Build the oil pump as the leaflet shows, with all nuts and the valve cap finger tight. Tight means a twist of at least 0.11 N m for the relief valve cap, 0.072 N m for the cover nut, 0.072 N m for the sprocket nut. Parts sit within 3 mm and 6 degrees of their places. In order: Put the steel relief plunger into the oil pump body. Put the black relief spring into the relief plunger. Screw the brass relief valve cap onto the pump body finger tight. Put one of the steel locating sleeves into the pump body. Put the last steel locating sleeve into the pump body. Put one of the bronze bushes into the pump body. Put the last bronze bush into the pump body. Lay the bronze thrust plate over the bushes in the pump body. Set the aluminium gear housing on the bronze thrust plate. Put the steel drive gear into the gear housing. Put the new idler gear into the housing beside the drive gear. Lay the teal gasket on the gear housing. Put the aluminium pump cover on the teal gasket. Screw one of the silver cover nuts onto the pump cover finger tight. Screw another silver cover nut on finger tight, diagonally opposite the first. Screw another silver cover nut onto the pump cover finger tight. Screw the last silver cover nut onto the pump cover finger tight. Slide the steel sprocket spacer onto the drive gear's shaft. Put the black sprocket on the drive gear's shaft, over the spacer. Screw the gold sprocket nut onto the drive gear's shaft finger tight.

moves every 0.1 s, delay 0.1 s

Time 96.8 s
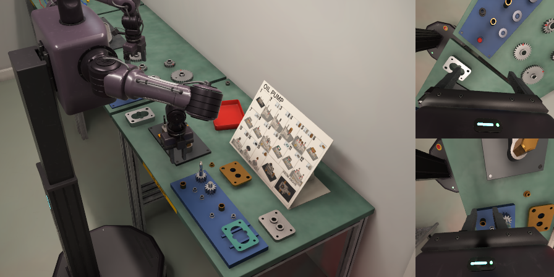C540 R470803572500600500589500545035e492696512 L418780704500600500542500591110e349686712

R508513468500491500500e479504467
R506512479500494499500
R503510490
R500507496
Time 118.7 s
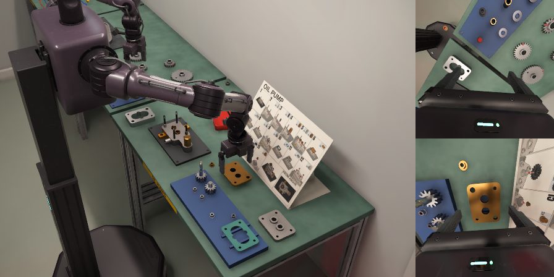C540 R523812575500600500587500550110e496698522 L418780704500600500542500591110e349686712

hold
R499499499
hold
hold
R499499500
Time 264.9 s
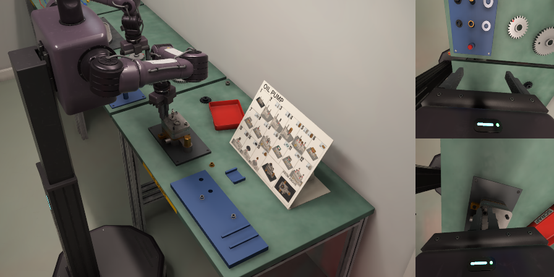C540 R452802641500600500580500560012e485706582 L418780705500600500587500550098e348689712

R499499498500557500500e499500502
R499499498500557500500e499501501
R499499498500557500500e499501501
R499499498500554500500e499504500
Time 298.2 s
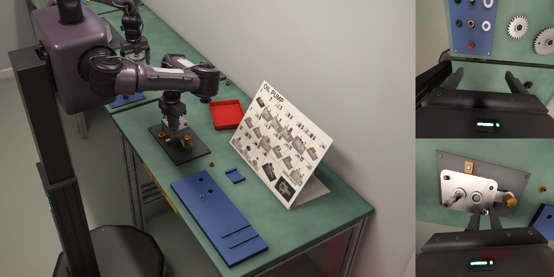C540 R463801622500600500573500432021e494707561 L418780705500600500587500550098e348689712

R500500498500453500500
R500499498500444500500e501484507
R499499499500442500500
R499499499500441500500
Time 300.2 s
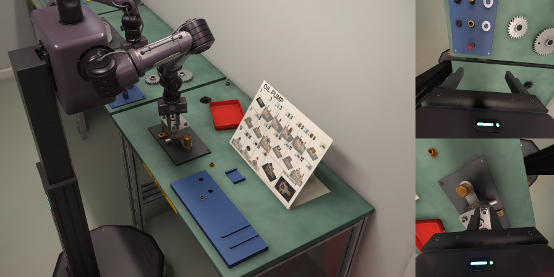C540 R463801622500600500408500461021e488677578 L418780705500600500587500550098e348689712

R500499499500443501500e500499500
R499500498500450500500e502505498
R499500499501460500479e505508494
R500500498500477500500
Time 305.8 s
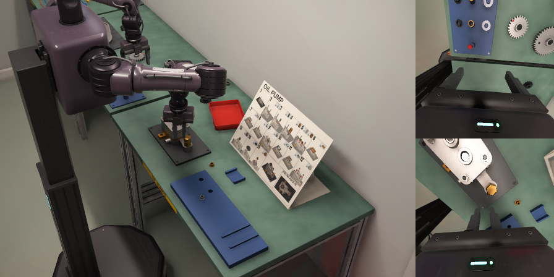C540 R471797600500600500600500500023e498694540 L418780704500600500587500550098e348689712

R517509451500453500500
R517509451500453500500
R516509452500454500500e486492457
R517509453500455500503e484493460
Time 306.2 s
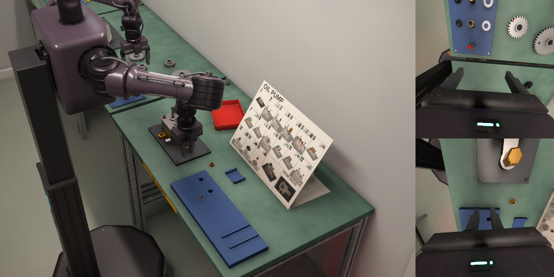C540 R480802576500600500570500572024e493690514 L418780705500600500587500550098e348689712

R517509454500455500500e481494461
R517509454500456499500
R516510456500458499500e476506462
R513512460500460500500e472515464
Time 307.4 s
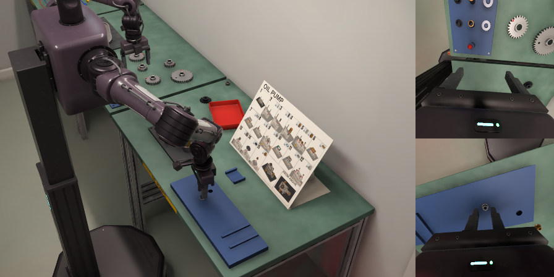C540 R492813543500600500466500594027e476695488 L418780705500600500587500550098e348689712

hold
hold
R498499501
hold
hold
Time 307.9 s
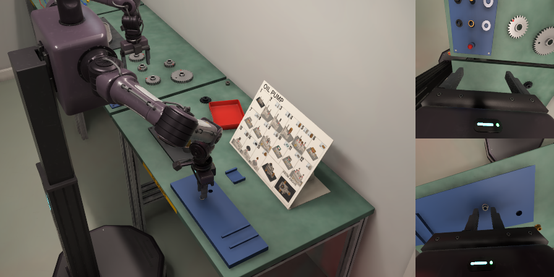C540 R492813543500600500466500594027e477695488 L418780704500600500587500550098e348689712

hold
R499502499500499499500
R499505500
R498508500500498500500e503506504
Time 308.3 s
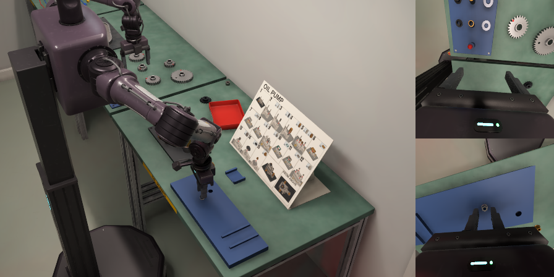C540 R492814543500600500465500594027e477695489 L418780704500600500587500550098e348689712

R498510500500498500500e503507504
R499509500e503506504
R500506500e502505503
R499503500
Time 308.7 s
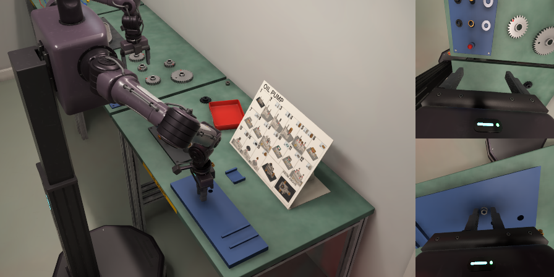C540 R492818543500600500464500593027e478697490 L418780704500600500587500550098e348689712

hold
hold
R499499499500499500473
hold
hold
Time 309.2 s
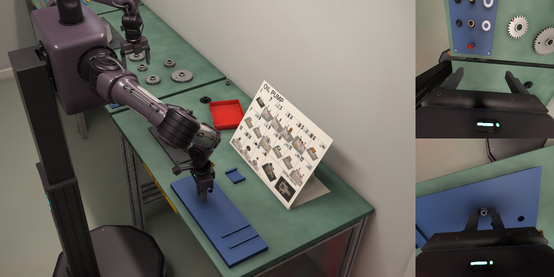C540 R492819543500600500463500593027e478698490 L418780704500600500587500550098e348689712

hold
hold
hold
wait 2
R499494500
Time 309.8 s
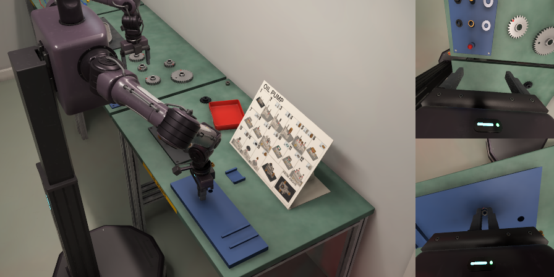C540 R492819543500600500463500593012e478698490 L418780704500600500587500550098e348689712

R498488503500497500500
R496483511500491500500
R494479521500485500500e505501505
R490478533500477500500e514501516
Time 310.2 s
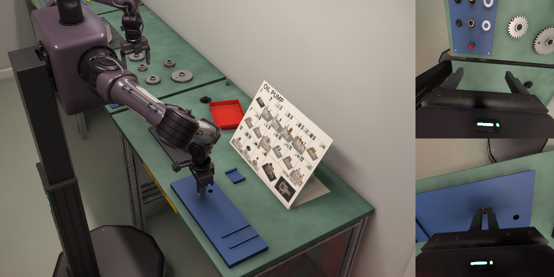C540 R491813547500600500454500589012e478697490 L418780704500600500587500550098e348689712

R487481542500470500500e523500527
R487483549500467500500
R485485552500465500500
R485485552500464500500
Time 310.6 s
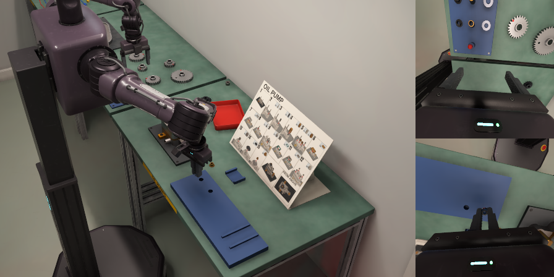C540 R487806563500600500424500564012e486697500 L418780704500600500587500550098e348689712

R485485551500464500500
R485484551500464500500
R484485551500464500500e515491559
R485485551500464500500e510486561
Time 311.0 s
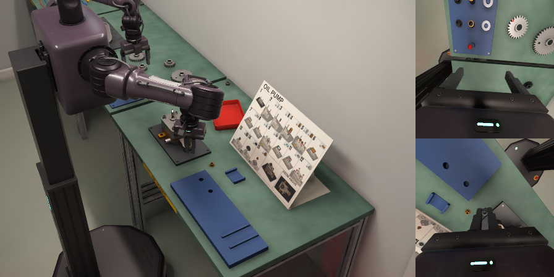C540 R480799587500600500401500514012e496697523 L418780705500600500587500550098e348689712

R486485551500464500500e504486559
R486485551501464500500
R485485550501464500500
R485485550500464500500
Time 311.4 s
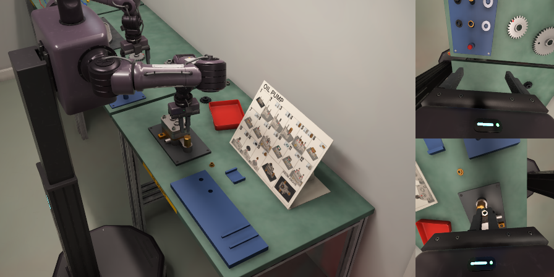C540 R473792613500600500412500452012e497690554 L418780705500600500587500550098e348689712

R485487550500464500500
R486491549501465500500
R487497547501466500500
R489506539500472500500
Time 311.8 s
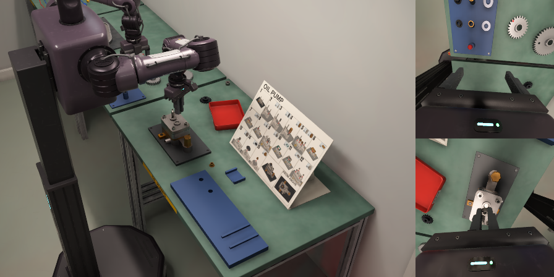C540 R467787636500600500450500413012e490687576 L418780705500600500587500550098e348689712

R492515529500479500500
R495519516501487500500
R497519506501493500500
R499513501
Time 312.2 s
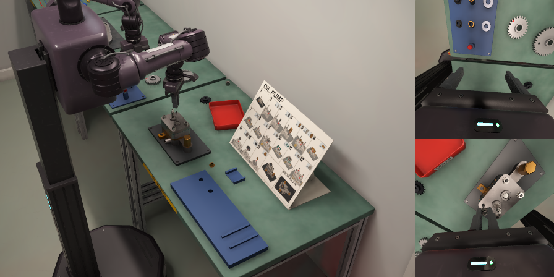C540 R464793648500600499475499403012e485689585 L418780705500600500587500550098e348689712

R500508499
hold
hold
hold
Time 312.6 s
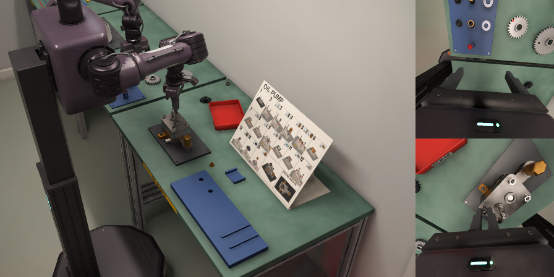C540 R464797648500600500478500403012e484692586 L418780705500600500587500550098e348689712

hold
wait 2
R500500498
R501499497
hold
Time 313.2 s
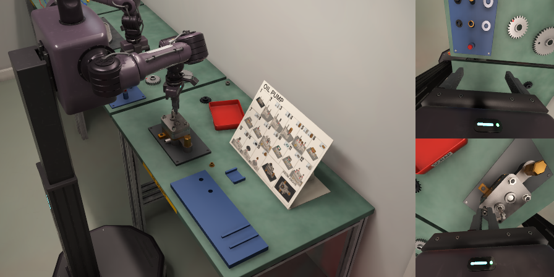C540 R464797648500600500478500403012e484692586 L418780705500600500587500550098e348689712

hold
hold
R499500499
R499501500
R499502499
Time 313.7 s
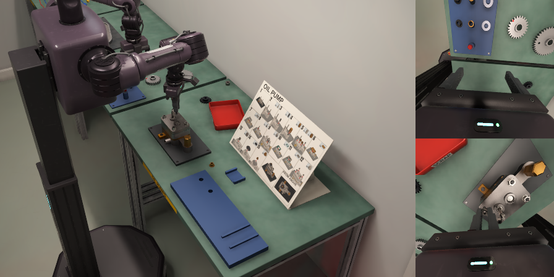C540 R464797648500600500478500403012e484692586 L418780705500600500587500550098e348689712

R499503499
R499505499
R499505498
R500505498
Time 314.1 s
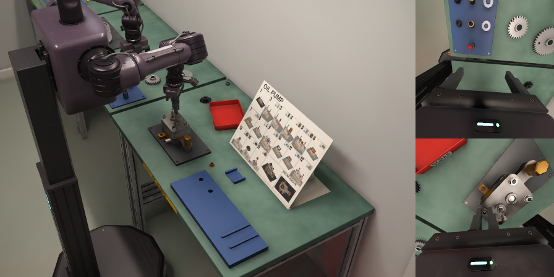C540 R464799648500600500478500403012e483693587 L418780705500600500587500550098e348689712

R500505498
hold
R499499498
hold
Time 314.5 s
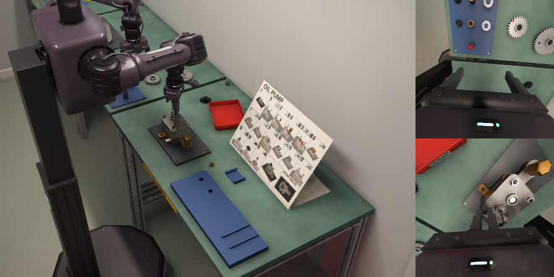C540 R464800648500600500478500403012e483694587 L418780705500600500587500550098e348689712

hold
hold
hold
hold
R499500498500524500500
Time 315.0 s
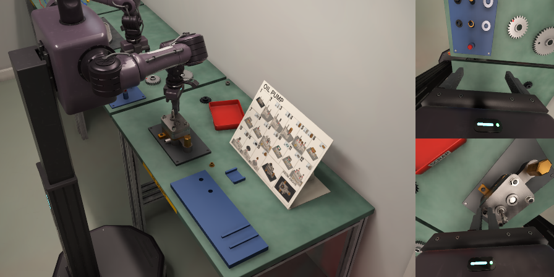C540 R464800648500600500478500403012e483694587 L418780705500600500587500550098e348689712

R499500498500549500500
R499500498500558500500
R499500498500559500500
R499500498501559500500
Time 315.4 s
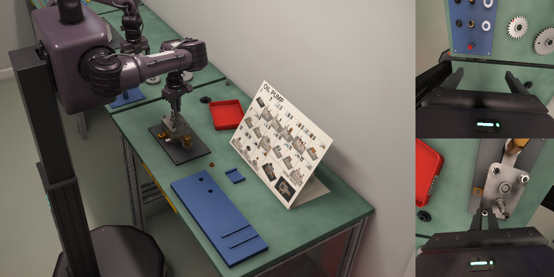C540 R464801648500600500420500440012e484701584 L418780705500600500587500550098e348689712

R499500498501558500500
R499500498500558500500e498510500
R499500498500559500500e498503502
R499500498500559500500e498501503
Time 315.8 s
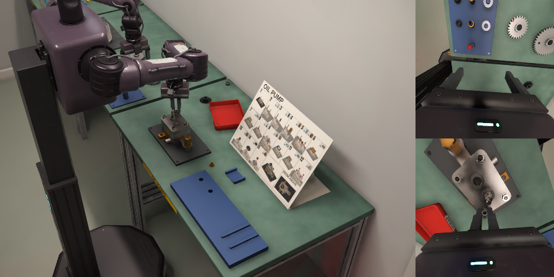C540 R464801648500600500403500525012e485706582 L418780705500600500587500550098e348689712

R499500498500558500500e498500503
R499500499500558500500e498504501
R499500499500558500500e498502502
R499500499501559500500e499499502
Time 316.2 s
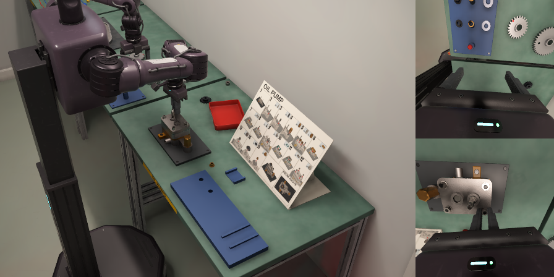C540 R464801648500600500460500592012e484706582 L418780705500600500587500550098e348689712

R499500499501558500500e499501501
R499500499500558500500e498502502
R499500499500559500500e498502502
R499500499500559500500e499499501
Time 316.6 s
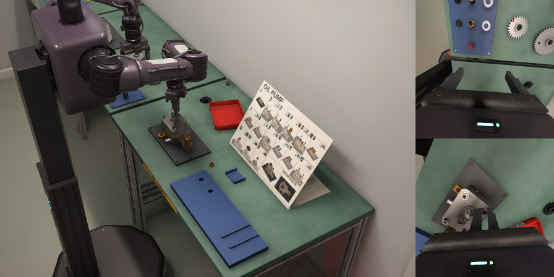C540 R464801648500600500546500589012e484706582 L418780705500600500587500550098e348689712

R499500499501558500500e499499502
R499500499501558500500e499501501
R499500499500558501500e499500501
R499500499500558501500e499501501
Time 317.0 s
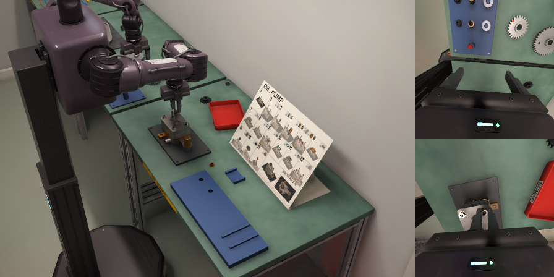C540 R464801648500600500598500519012e484706583 L418780705500600500587500550098e348689712

R499500499501557500500e499503501
R499500499501551500500
R499500499500542500510
R499500499500524500509
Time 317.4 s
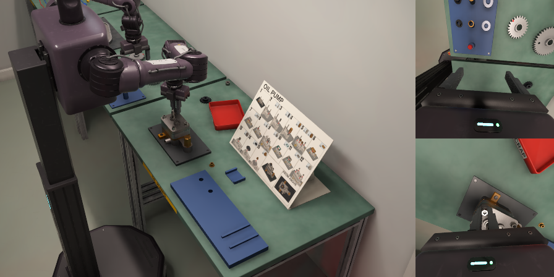C540 R464801648500600500581500442012e484709582 L418780705500600500587500550098e348689712

R499500499501508500500
hold
hold
hold
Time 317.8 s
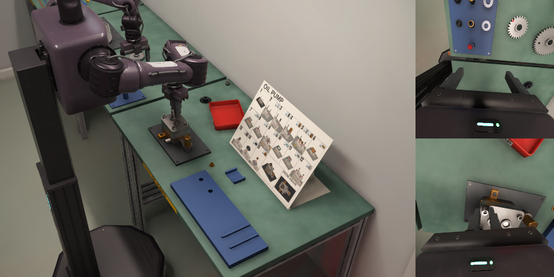C540 R464801648500600500572500431021e484710581 L418780705500600500587500550098e348689712

R500499498500495500500
R500498498500475500500e500489505
R500498498500453500500
R499498499500443500500
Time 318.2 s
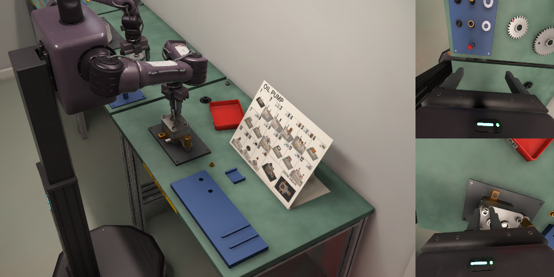C540 R464801648500600500588500452021e485706582 L418780705500600500587500550098e348689712

R499499499500442500500
R500499498500442500500e498482507
R500499498500442500500
R500499499500442500500
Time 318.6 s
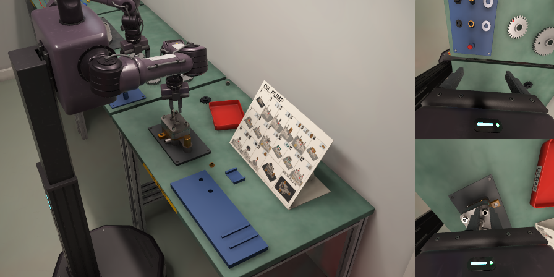C540 R464801648500600500596500528021e484700584 L418780705500600500587500550098e348689712

R500499498500442500500e495482509
R499499498500442500500
R499499498500442500500
R499499498501442500500e491479510
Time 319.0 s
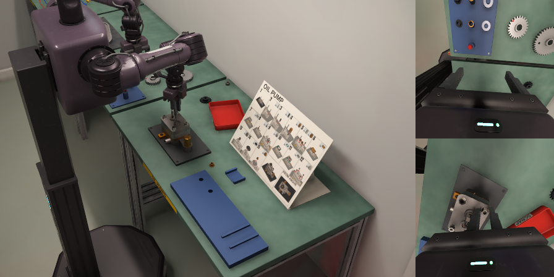C540 R464801648500600500527500596021e482691588 L418780705500600500587500550098e348689712

R500499499501442500500
R500499499500442500500e494492506
R500500498500441500500e498501502
R500500498500442500500e500501501
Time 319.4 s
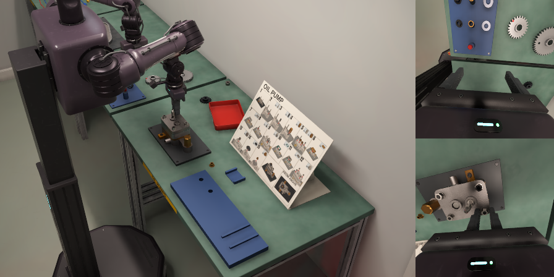C540 R464801648500600500451500587021e480685591 L418780705500600500587500550098e348690712

R500499498500442500500e500501501
R499499499500442500500e499501501
R499500499500442500500e498501502
R499499499500441500500e499500501
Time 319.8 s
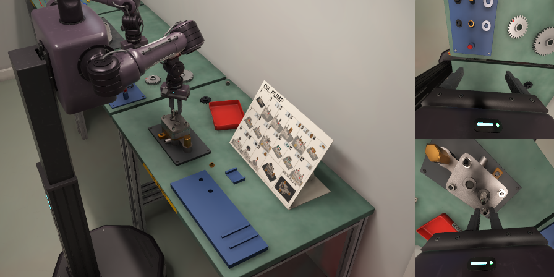C540 R464801648500600500401500517021e480685591 L418780705500600500587500550098e348689712

R499499499500442500500e501501500
R500499498500442500500e500502501
R500499498500443500500e499502501
R499500498500450500500e500506500
